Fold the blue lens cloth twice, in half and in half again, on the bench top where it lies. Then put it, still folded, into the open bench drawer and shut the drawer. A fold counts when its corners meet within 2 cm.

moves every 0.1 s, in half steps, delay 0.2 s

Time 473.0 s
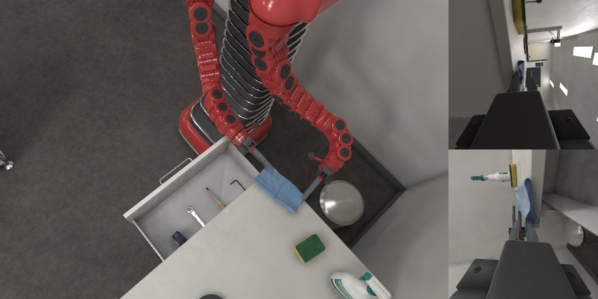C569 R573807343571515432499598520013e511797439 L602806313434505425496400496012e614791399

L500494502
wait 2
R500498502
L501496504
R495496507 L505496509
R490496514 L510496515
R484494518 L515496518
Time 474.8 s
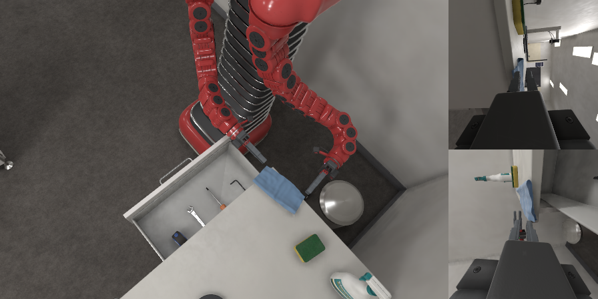C569 R567805349571515432499598520013e508799445 L607805319434505425496400496013e617790403

R488472502513500492512 L497500521500502500531
R478448499524500487500e483480482 L491502538500504500500
R467428492534502481500e478468471 L483504555500506500500
R464428489536502481500 L476504560
R465438482538502483500 L475504554498506500500
R469450480540502484500 L474502544
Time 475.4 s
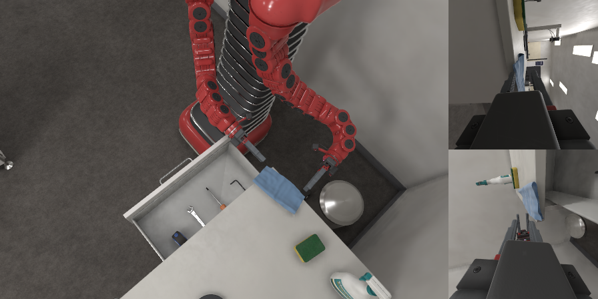C569 R564799349572518433505595531025e506796443 L606806324433506426496400496041e616791406

R473460477541502486500 L473504538498506502500
R470466476541504488500 L473502536498506502500
R468466474541504488500 L471502538
R470466472541504488500 L469502539498506502500
R469466468541504486500 L467504537
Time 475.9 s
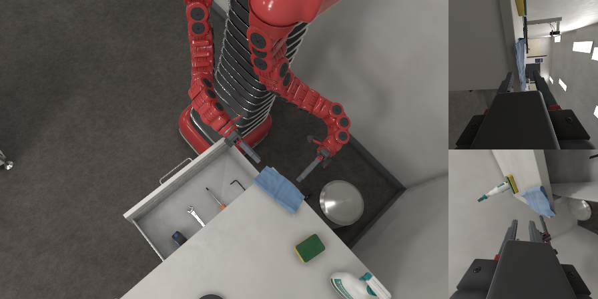C569 R557789344573528438517581556025e503788433 L600807334430505428497400496044e612794414

R471470468541504488500 L467504537498504502500
R473468465541504488500 L466504535498504500500
R475472467541506490500 L466504535498504500500
R475474465541510490500 L466504535498504500500
R477480467541512492500 L466506535498504502500e480506529
